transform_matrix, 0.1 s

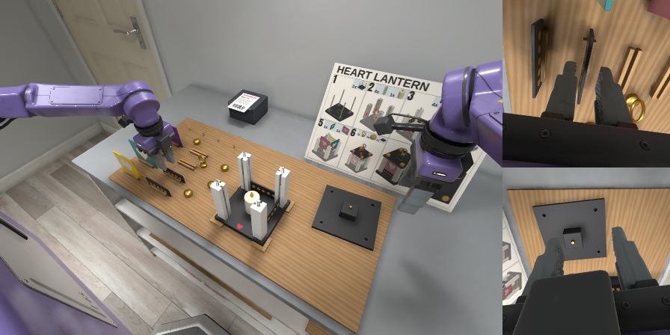R 566 -346 192, 0 0 -100, -98 -19 0, 55. L 447 252 74, 0 0 -100, 100 2 0, 24. Base. Camera 173 -265 580, 55 41 -73, 55 -83 -5
right matrix: 0.190 -0.982 -0.003 0.566 -0.982 -0.190 0.001 -0.346 -0.002 0.002 -1.000 0.192; gripper: 0.055
left matrix: -0.016 1.000 0.004 0.447 1.000 0.016 -0.001 0.252 -0.001 0.004 -1.000 0.074; gripper: 0.024
base: 0.000 0.000 0.000

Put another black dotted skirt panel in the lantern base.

right matrix: 0.191 -0.982 -0.003 0.567 -0.982 -0.191 0.001 -0.346 -0.002 0.002 -1.000 0.191
left matrix: -0.015 1.000 0.004 0.447 1.000 0.015 0.000 0.252 0.000 0.004 -1.000 0.053
